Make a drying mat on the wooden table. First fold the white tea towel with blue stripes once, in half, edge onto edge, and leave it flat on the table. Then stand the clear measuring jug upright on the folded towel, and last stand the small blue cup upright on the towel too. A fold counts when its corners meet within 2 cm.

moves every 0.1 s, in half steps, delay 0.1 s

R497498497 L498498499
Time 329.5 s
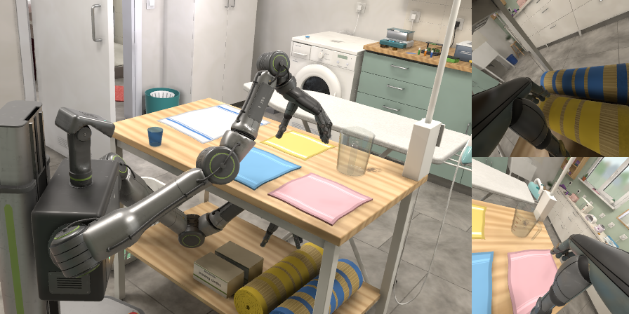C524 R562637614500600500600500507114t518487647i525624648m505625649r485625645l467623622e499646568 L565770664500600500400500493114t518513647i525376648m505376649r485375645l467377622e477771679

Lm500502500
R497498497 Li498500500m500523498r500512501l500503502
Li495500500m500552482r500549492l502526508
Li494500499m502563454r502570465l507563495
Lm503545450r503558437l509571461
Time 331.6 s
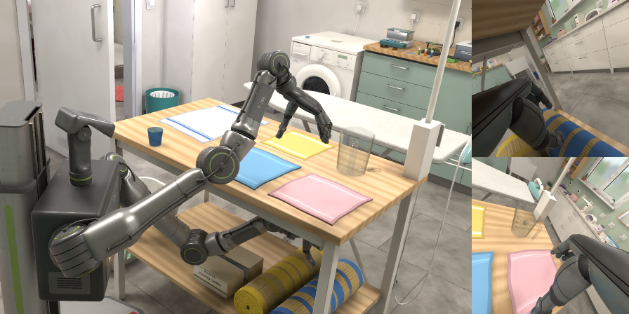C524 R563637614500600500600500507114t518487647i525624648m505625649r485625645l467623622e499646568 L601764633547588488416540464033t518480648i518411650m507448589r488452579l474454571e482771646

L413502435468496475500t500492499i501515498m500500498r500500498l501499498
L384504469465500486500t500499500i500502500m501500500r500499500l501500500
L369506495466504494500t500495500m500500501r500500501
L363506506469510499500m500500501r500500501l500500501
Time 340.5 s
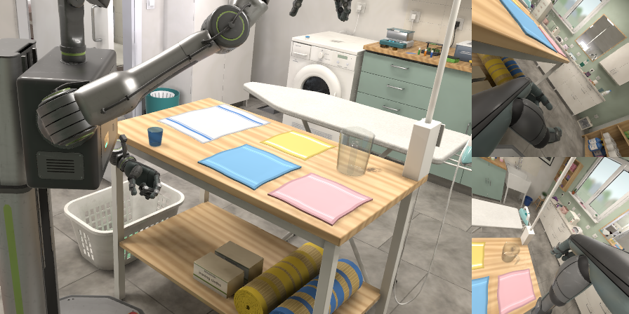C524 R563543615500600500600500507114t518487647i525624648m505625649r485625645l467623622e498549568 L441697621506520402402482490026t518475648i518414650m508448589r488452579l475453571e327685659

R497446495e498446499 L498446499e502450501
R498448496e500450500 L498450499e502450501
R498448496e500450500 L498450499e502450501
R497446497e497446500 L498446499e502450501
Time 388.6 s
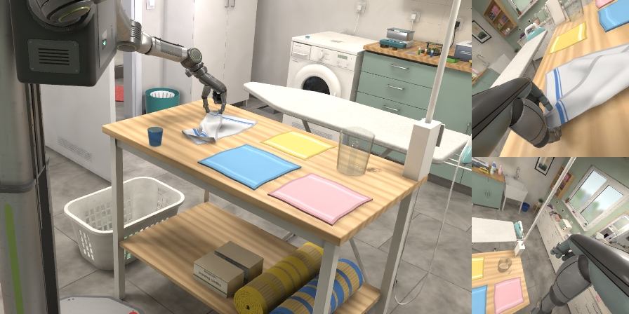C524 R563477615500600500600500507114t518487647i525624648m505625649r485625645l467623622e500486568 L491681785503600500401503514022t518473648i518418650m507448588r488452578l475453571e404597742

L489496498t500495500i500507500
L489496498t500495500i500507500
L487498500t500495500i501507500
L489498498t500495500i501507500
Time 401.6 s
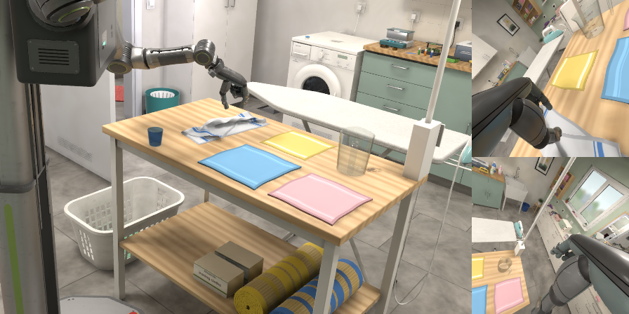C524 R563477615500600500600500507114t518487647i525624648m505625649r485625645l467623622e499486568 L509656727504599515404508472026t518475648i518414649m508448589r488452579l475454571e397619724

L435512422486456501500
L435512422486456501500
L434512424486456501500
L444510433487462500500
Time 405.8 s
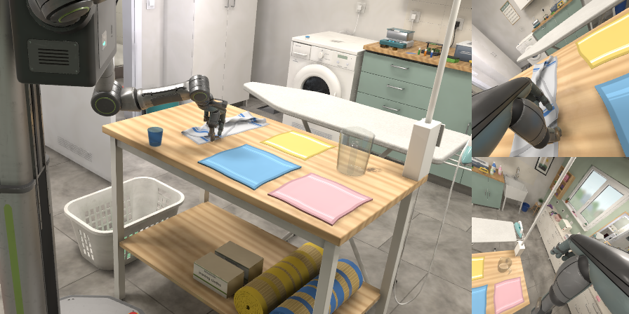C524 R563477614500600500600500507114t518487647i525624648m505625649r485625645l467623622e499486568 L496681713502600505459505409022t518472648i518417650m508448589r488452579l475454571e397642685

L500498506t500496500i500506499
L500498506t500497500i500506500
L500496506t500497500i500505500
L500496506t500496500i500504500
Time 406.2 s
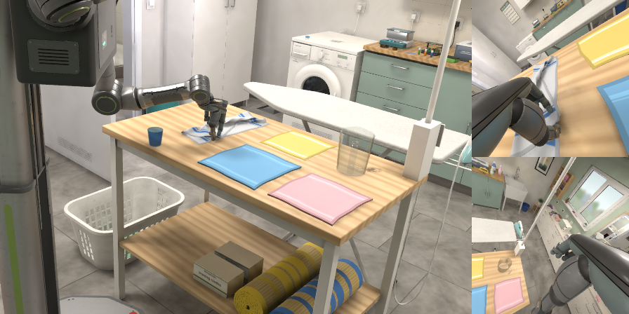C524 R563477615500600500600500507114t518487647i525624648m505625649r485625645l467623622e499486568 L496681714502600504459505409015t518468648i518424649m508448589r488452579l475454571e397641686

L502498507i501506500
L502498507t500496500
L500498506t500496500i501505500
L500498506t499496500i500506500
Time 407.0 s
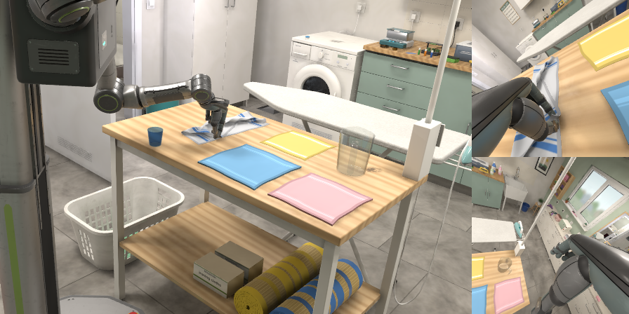C524 R563477615500600500600500507114t518487647i525624648m505625649r485625645l467623622e499486568 L497681717502600505459505409000t518459648i520437650m508448589r488452579l475454571e398640689

Lt500495500i500505499
Lt500495500
Lt500494500
Lt500493499
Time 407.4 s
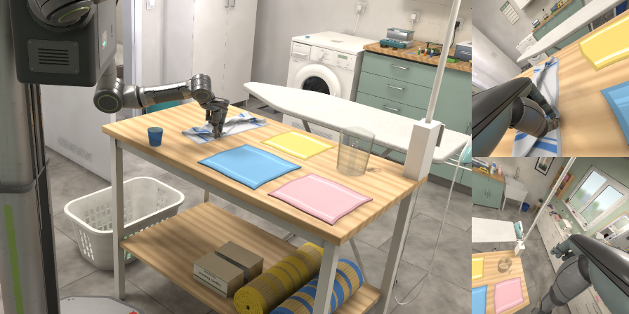C524 R563477615500600500600500507114t518487647i525624648m505625649r485625645l467623622e499486568 L497681717502600505459505409000t518456649i520439649m508448589r488452579l475454571e398640689

Lt500492499
Lt502483494i503515494m500500498r500500498l500499499
L497496497t504469487i506530486m500501496r500500496l500500497
L489492491500504500500t506459479i509541477l501500497
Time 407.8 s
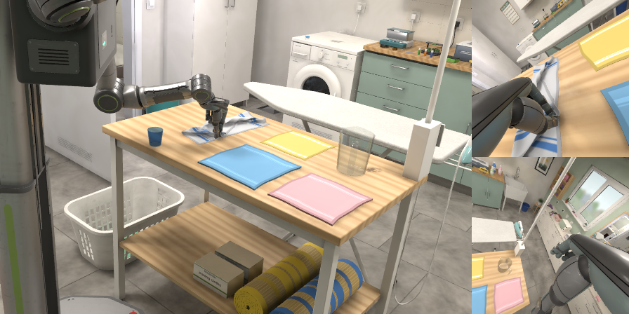C524 R563477615500600500600500507114t518487647i525624648m505625649r485625645l467623622e499486568 L497681717502600505459505409000t518452648i520439649m508448587r488452577l475453569e398640689

L483488483500508500500t505460479m500500496r500500496l501499497
L474490475500514500500i508538478m500500496r500500497l501499497
L469492468500516500500m500500496r500500497l501499497
L465496467500518500500m500500496r500500497l500500497
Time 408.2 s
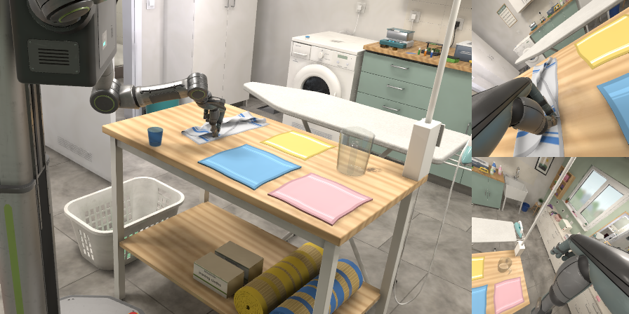C524 R563477615500600500600500507114t518487647i525624648m505625649r485625645l467623622e499486568 L493680713502600504453505412000t517451648i520441649m508448582r489452573l475452565e393641687

L465496467500520500500m500500496r500499497l500500497
L462498467500520500500m500500496r500499497
L463498466500520500500m500500497r499499497l500499498
L463498466500520500500m500499497
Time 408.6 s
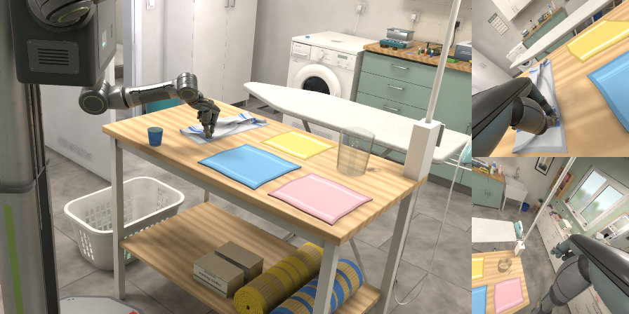C524 R563477615500600500600500507114t518487647i525624648m505625649r485625645l467623622e499486568 L487680708502600504443505418000t516451648i520440649m508448577r488451569l475452562e385641683

L464498469500520500500r499499498l500499499
L465498470498518499500m500498499r500498498l500499499
L471498472498516499500l500499499
L479500482r500498499
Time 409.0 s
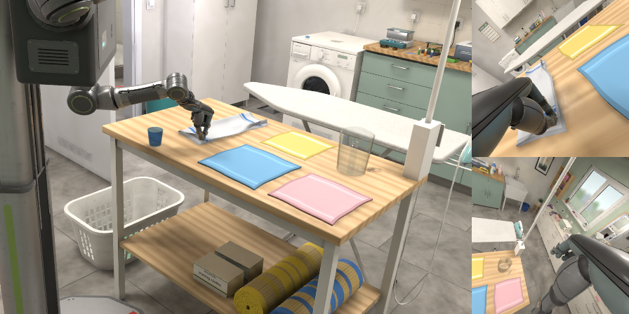C524 R563477614500600500600500507114t518487647i525624648m505625649r485625645l467623622e499486568 L482680703503600504435505425000t516451648i520440649m508446575r488450567l474451561e378641680

hold
L495498496
hold
hold
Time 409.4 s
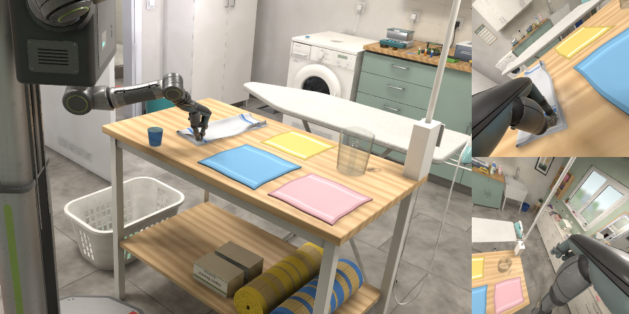C524 R563477615500600500600500507114t518487647i525624648m505625649r485625645l467623622e499486568 L480680701503600504432505427000t516451648i520440649m508446575r488449567l474450560e375640679

L501500496t507462480i508538478
L504504493t505475488i504524488m500501503r500501502l501501502
L502504491t503501498i500497499m500502509r500501505l501501504
L497500492t502519501i498486500m500501508r500504508l501503507
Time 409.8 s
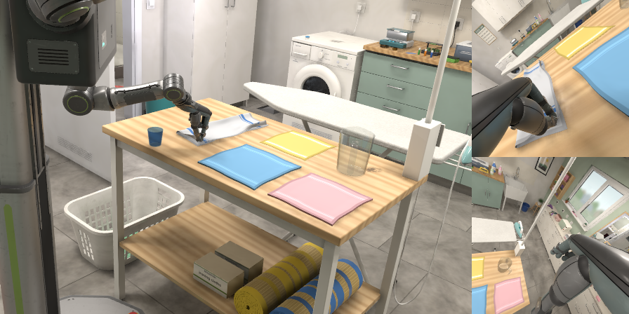C524 R563477615500600500600500507114t518487647i525624648m505625649r485625645l467623622e499486568 L481680701503600503432505427000t516452647i521440649m508447579r488450569l474451562e375641677

L494494492t502522501i497476500m500501509r500502509l501502508
L492490493t501519501i497477500m500500503l500501505
L495474493t501506499i499489500m500500503r500500503l500500502
L498456496m500500502r500500502l500500501
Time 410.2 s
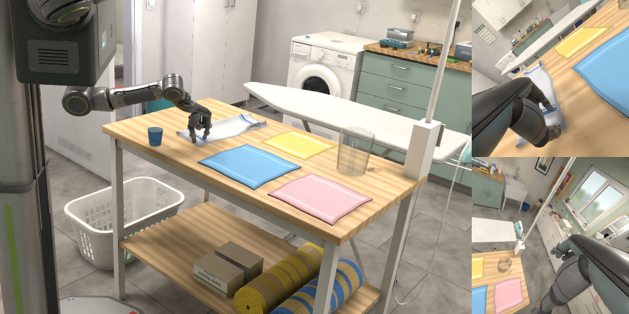C524 R563477614500600500600500507114t518487647i525624648m505625649r485625645l467623622e499486568 L480679700503600504432505426024t518473648i518415649m508448586r488452578l474453570e375641677

L509436502500504500500t500498500i500502501r500500501
L521428513500506500500
L546434535499514502500i500501500
L574444556497520503500
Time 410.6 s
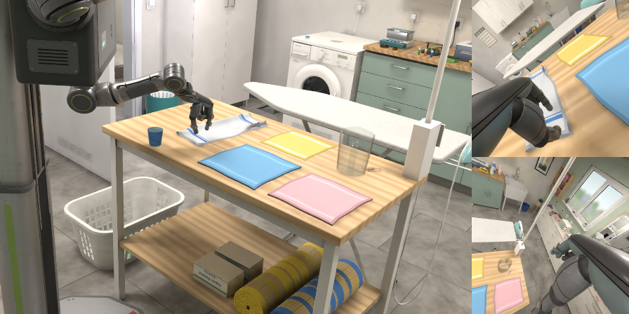C524 R562477614500600500600500507114t518487647i525624648m505625649r485625645l467623622e499486568 L484668702504600503430505429021t518472648i518417650m508448588r488452579l474453571e380639687

L589452572498526506500
L595456577496528505500
L595456577497528503500
L592456574499526502500
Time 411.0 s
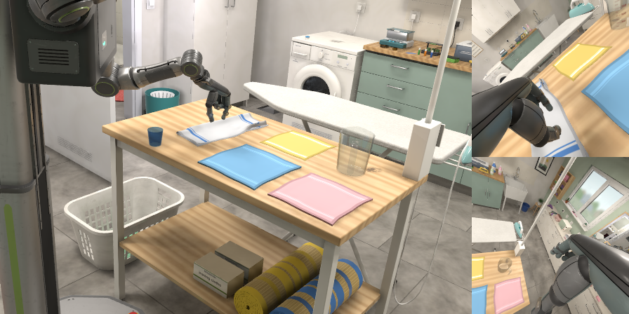C524 R563477615500600500600500507114t518487647i525624648m505625649r485625645l467623622e499486568 L500661715501600501419501441021t518471648i518417649m508448588r488452579l474453571e395628712

L577462561499522502500
L556470546497516500500
L532482525498510499500
L512490510
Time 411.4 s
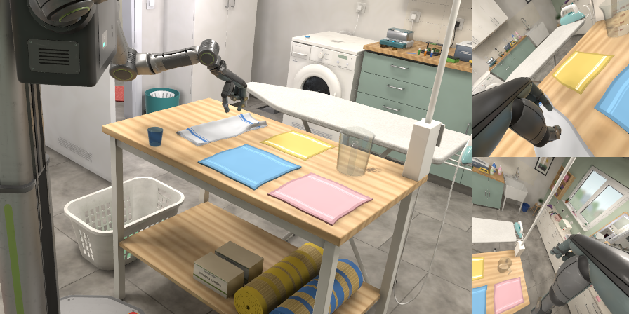C524 R563477615500600500600500507114t518487647i525624648m505625649r485625645l467623622e499486568 L512656725499600500413499451021t518471648i518417649m508448588r488452579l474453571e405619724

hold
hold
hold
hold
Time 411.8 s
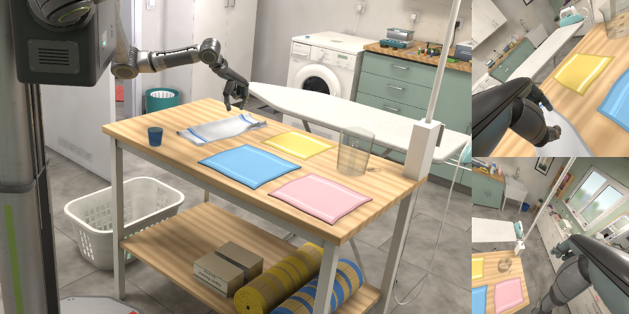C524 R563477614500600500600500507114t518487647i525624648m505625649r485625645l467623622e499486568 L512655725500600500413500451021t518471648i518417649m508448588r488452579l474453571e405619724

hold
L498500499
hold
hold
L498498496
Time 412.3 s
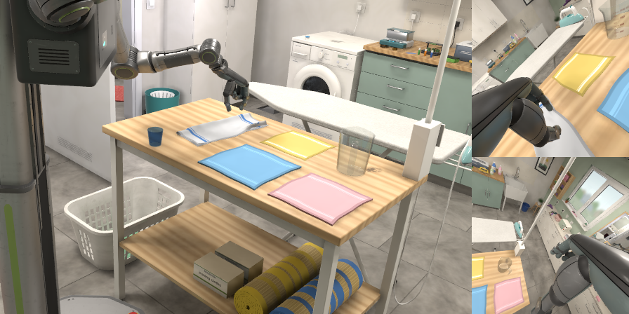C524 R563477615500600500600500507114t518487647i525624648m505625649r485625645l467623622e499486568 L512656725500600500413500451021t518471648i518417649m508448588r488452579l474453571e405619724

hold
hold
hold
Lt500501500i500498500m499500501
Lt500510502i501488502m499499511
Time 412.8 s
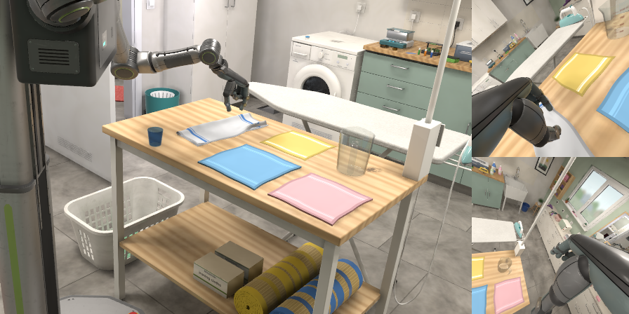C524 R563477615500600500600500507114t518487647i525624648m505625649r485625645l467623622e499486568 L512656725500600500413500451021t518471648i518417649m508448588r488452579l474453571e405619724

Lt500524502i504474502m498483541
Lt500533500i506470501m498457555
Lt500530497i508474497m500433543
Lt500519497i506485497m502451518
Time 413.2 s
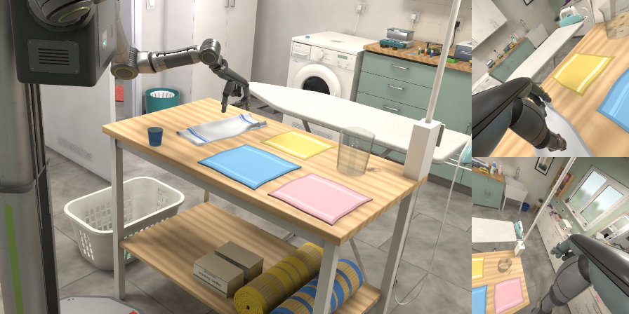C524 R563477615500600500600500507114t518487647i525624648m505625649r485625645l467623622e499486568 L512656725500600500413500451079t518500650i523386651m505420640r488452579l474453571e405619724

Li504493498m502472502
Lm501488500
hold
L505494494500502500500t500497501i500504500m500508500
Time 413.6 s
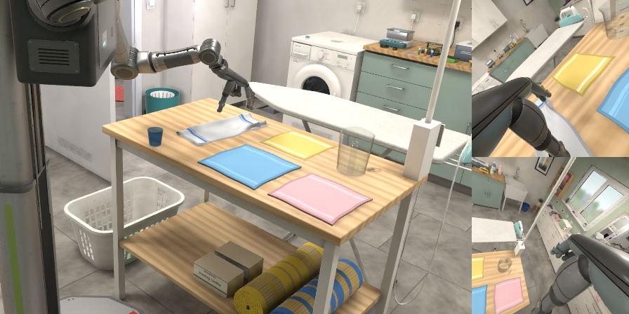C524 R563477615500600500600500507114t518487647i525624648m505625649r485625645l467623622e499486568 L512656725500600500413500451114t518513647i528377649m507376649r488452579l474453571e405619724

L520488483500506497500t500493501i500508500m500512500
L539482470501512496500t500490501i500509500m500511500
L558476458501516493500t500489500i500507498m500508500
L570470450501520493500t500490500i500507499m500509500
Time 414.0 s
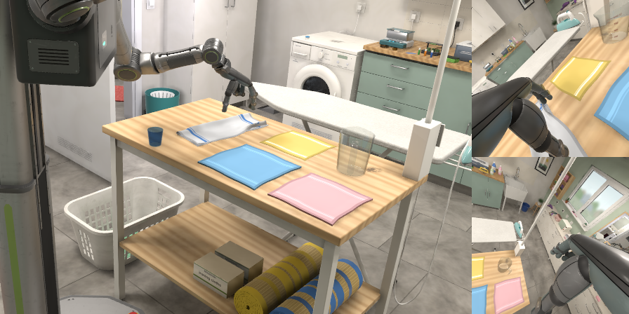C524 R563477615500600500600500507114t518487647i525624648m505625649r485625645l467623622e499486568 L519654721502600500410502457095t518502648i528388649m507389649r488452579l474453571e410621721

L578466443502522491500t500490500i500508500m500510500
L579464442502524491500t500490500i500510500m500511500
L581466440501524490500t500489500i500511500m500511500
L582464442501524490500t500489500i500511500m500511500
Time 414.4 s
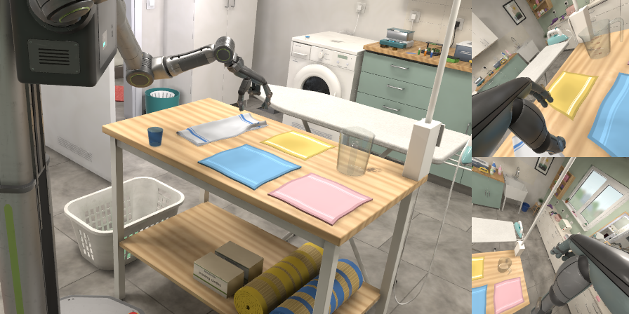C524 R563477614500600500600500507114t518487647i525624648m505625649r485625645l467623622e499486568 L533648711507600500405507470070t518489648i528400649m507403649r488452579l474453571e423623715

L584464440501524490500t500490500i500510500m500511500
L582464442501524490500t500490500i500510500m500511500
L582466442501524490500t500491500i500510500m500505500
L584468440501522490500t500492500i500505500m500503500
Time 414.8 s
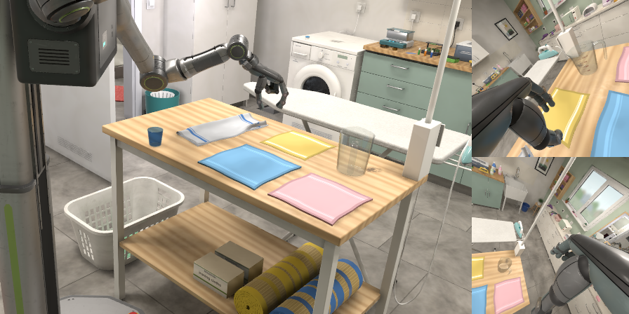C524 R563477615500600500600500507114t518487647i525624648m505625649r485625645l467623622e499486568 L547643703511599500402511482047t518478648i528412649m507415649r488452579l474453571e434624710

L584470440501522490500t500497500i500504500
L582474439501522490500t500501500i500501500
L584478440501522490500t501495499i500504500m500504499r500500499l500500499
L585486439501522490500t500498500i500501500m500501500r500501500l501500500
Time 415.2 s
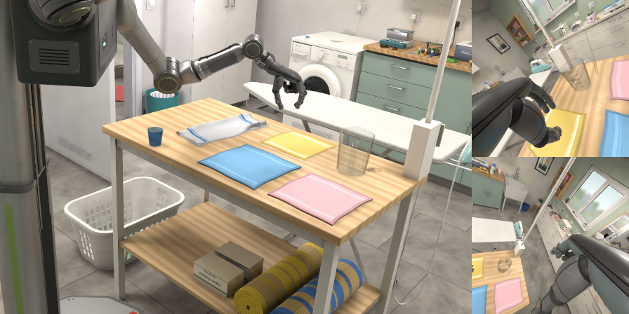C524 R563477614500600500600500507114t518487647i525624648m505625649r485625645l467623622e499486568 L564638691517599498401517498038t518473648i528417649m507418649r488452578l474453570e451622700

L586492437501522490500t500495500i500502500m500502500r500500499
L585500439502520491500t500501500i500499500m500498500r500500501l500500501
L586506440501518493500t500501500
L584512440501518493500
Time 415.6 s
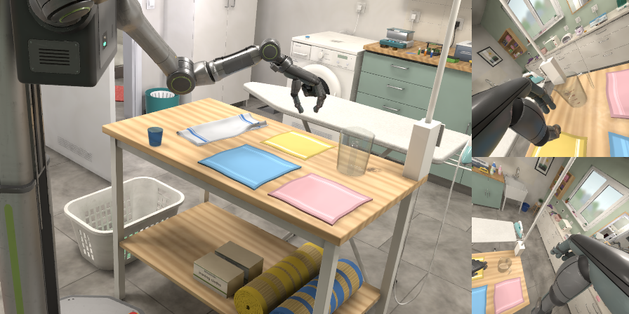C524 R563477615500600500600500507114t518487647i525624648m505625649r485625645l467623622e499486568 L580638680521598496403521511035t518471648i528418649m507418649r488452579l474454571e463618691

L584514440499518492500
L581516440501516490500
L577516445502514491500
L569516451501512493500
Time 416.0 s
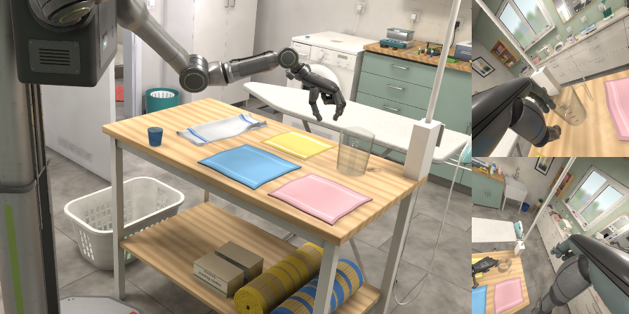C524 R563477615500600500600500507114t518487647i525624648m505625649r485625645l467623622e499486568 L596642670524597494406525521036t518471648i528418649m507417649r488452579l474454571e475612682

L555512461500510494500
L535508472501508496500
hold
hold
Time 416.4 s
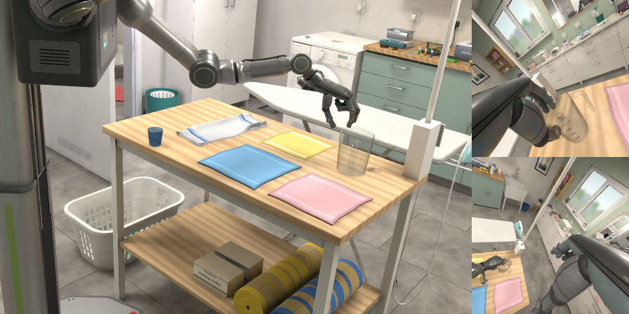C524 R563477614500600500600500507114t518487647i525624648m505625649r485625645l467623622e499486568 L604644665526596493407527527036t518471648i528418649m507417649r488452579l474454571e482607678

hold
hold
hold
L500514497
